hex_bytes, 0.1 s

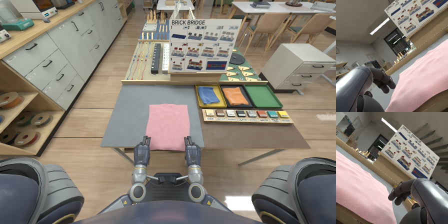R 108 637 219, 0 73 68, 0 -68 73, 65, tips 15 6 124, 24 87 125, 6 87 125, -10 41 66, -22 39 59. L -114 636 220, 0 73 68, 0 68 -73, 64, tips 15 -7 124, 24 -86 125, 6 -87 125, -10 -40 66, -21 -39 60. Base. Head 0 54. Camera 644, 0 81 58, 100 0 0

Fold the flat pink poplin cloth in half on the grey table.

8008487D58008008005208008008008008008008008008008008008008008008008007B87E280080080054C800800800800800800800800800800800800800800800800800800800800
